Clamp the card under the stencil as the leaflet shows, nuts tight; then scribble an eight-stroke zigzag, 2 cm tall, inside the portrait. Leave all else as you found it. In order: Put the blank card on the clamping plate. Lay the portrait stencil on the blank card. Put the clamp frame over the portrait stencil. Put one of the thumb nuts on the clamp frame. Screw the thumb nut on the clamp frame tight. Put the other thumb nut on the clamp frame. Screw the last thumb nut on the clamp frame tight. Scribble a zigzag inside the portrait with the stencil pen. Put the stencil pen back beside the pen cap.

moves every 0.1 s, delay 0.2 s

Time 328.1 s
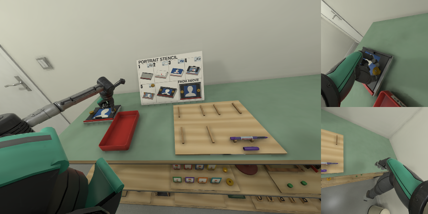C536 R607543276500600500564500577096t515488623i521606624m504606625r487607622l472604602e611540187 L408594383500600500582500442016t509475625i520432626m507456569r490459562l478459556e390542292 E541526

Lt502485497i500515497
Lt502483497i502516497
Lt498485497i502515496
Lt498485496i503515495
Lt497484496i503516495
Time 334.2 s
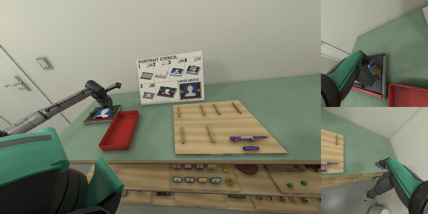C536 R607542275500600500564500577096t515488623i521606624m504606625r487607622l472604602e611540188 L408593383499600500544500410010t519471624i515438625m506455563r490458556l478458551e385543282 E541526

L500499500501505500500
L501499500500505500500t498466485i506532484
L501500501500505500500
L501500501500505500500
L500499500500505500500
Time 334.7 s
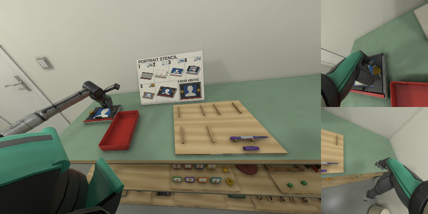C536 R607542276500600500564500577096t515488623i521606624m504606625r487607622l472604602e611540188 L408593383500600500537500407010t518471624i515437625m506455563r490458556l478458551e385543281 E541526

L500499500500505500500
L500500500500504500500
L500500500500498500500
L500500500500497500500
hold
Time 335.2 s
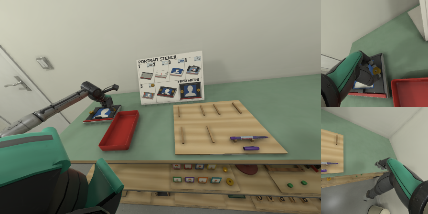C536 R607542275500600500564500577096t515488623i521606624m504606625r487607622l472604602e611540187 L408593383499600500532500405010t517471624i516437625m506455563r490458556l478458551e384543280 E541526

hold
hold
L500500500500507500500
L500500500500513500500
L500499500500511500500
